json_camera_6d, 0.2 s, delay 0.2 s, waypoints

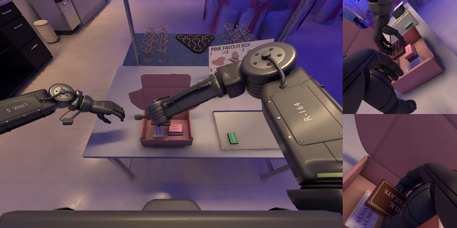R -54 23 625, -6 60 80, 6 -80 60, 45, tips 13 8 105, 18 65 105, 4 66 105, -11 66 102, -23 61 92. L -241 27 578, 17 57 81, -97 24 4, 44, tips 13 -11 104, 17 -68 105, 4 -68 105, -10 -68 102, -23 -70 92. Base. Head 0 53. Camera 1414, 0 -60 -80
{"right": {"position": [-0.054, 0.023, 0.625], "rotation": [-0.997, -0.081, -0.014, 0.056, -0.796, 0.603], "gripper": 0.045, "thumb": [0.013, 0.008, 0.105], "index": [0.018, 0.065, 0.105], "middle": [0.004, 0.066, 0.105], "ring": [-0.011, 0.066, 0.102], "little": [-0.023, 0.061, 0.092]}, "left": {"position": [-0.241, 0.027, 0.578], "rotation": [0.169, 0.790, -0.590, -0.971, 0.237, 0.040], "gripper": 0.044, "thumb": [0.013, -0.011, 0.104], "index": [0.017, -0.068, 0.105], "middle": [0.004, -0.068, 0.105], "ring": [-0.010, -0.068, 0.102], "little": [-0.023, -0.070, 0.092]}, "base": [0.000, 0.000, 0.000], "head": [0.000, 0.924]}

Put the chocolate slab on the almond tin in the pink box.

{"right": {"position": [-0.072, 0.058, 0.674], "rotation": [-0.997, -0.054, -0.046, 0.015, -0.798, 0.602], "gripper": 0.030, "thumb": [0.013, 0.028, 0.102], "index": [0.018, 0.054, 0.104], "middle": [0.003, 0.059, 0.103], "ring": [-0.010, 0.063, 0.102], "little": [-0.023, 0.060, 0.092]}, "left": {"position": [-0.240, 0.027, 0.579], "rotation": [0.167, 0.791, -0.588, -0.971, 0.235, 0.040], "gripper": 0.044, "thumb": [0.013, -0.011, 0.104], "index": [0.018, -0.068, 0.105], "middle": [0.004, -0.068, 0.105], "ring": [-0.010, -0.068, 0.102], "little": [-0.023, -0.069, 0.092]}, "base": [0.000, -0.001, 0.000], "head": [0.001, 0.923]}
